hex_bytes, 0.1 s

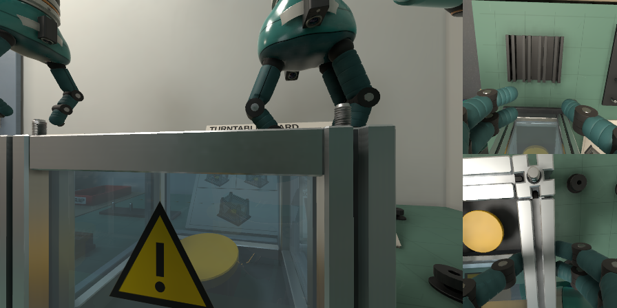R 76 -9 159, 2 100 0, 98 -2 -17, 23, tips 0 -21 145, 12 20 146, -12 20 146. L -302 -64 232, 0 100 -1, 19 1 98, 43, tips 0 31 145, 12 -30 146, -12 -30 146. Base. Head -17 0. Camera 173, 0 0 100, 100 0 0

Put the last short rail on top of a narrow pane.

800800800800800800D758006C388B8008FC86280090A871800800800800800800A77800800800800800800800800800800800800800800
